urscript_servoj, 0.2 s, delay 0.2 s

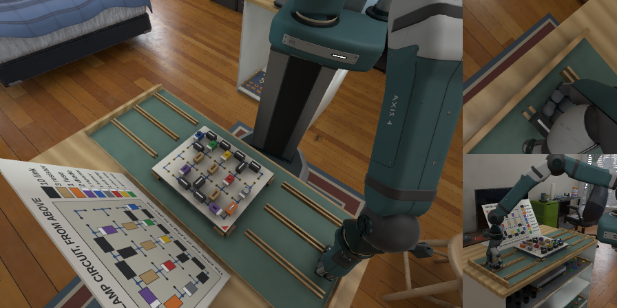R joints -26 66 73 41 35, 557 273 44, -59 10 -80, 79 -14 -60, 26, tips 15 36 125, 23 75 98, 5 78 104. Torso joints 716. Base. Camera 785 68 599, -53 -20 -83, -43 90 5
servoj([-0.4467, 1.1502, 1.2810, 0.7101, 0.6188])
rq_move(186)
set_thumb([0.015, 0.036, 0.125])
set_index([0.023, 0.075, 0.098])
set_middle([0.005, 0.078, 0.104])
set_torso([0.716])
set_base([0.000, 0.000, 0.0000])

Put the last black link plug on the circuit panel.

rq_move(223)
set_thumb([0.018, 0.051, 0.119])
set_index([0.023, 0.076, 0.098])
set_middle([0.005, 0.077, 0.104])
set_base([0.000, 0.000, -0.0001])
